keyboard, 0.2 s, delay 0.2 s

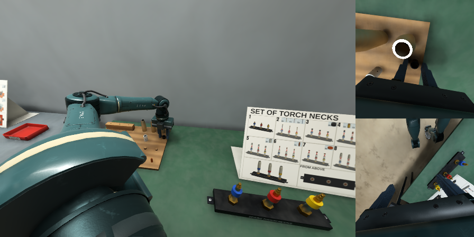R 326 147 -57, 0 100 0, -64 0 76, 110. L -80 459 544, 0 100 0, 97 0 -25, 35. Base. Head 50 32. Camera 488, 0 53 85, 100 0 0

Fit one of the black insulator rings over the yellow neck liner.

-
